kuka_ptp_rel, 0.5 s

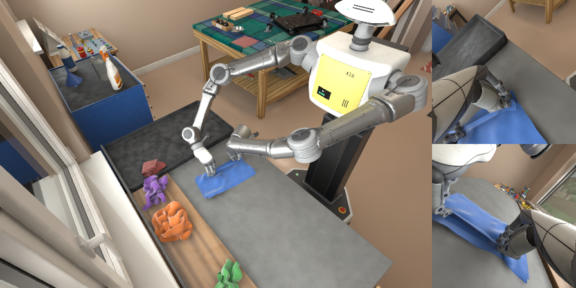R joints 59 52 -108 61 3 50 51, 626 -254 22, 2 29 -96, 8 95 30, 0, tips 17 41 134, 26 53 136, 6 52 135, -11 51 131. L joints 76 -3 -97 54 -85 44 154, 460 -249 24, 3 25 -97, 8 96 25, 0, tips 17 -42 135, 27 -56 136, 6 -55 136, -12 -52 131. Torso joints 793. Base. Camera 1027 448 1061, -37 -59 -72, -81 59 -7

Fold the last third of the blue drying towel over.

R: PTP_REL {A1 0.92, A2 0.97, A3 -0.52, A4 1.28, A5 -0.80, A6 -0.89, A7 0.91}
R: GRIP(32.9)
R: SET_thumb({thumb_x -4.4, thumb_y -33.7, thumb_z 7.5})
R: SET_index({index_x 3.3, index_y 33.2, index_z 5.3})
R: SET_middle({middle_x 0.8, middle_y 27.2, middle_z 3.5})
R: SET_ring({ring_x 0.0, ring_y 20.1, ring_z -0.2})
L: PTP_REL {A1 0.03, A2 0.03, A3 -0.02, A4 0.09, A5 -0.05, A6 -0.03, A7 0.09}
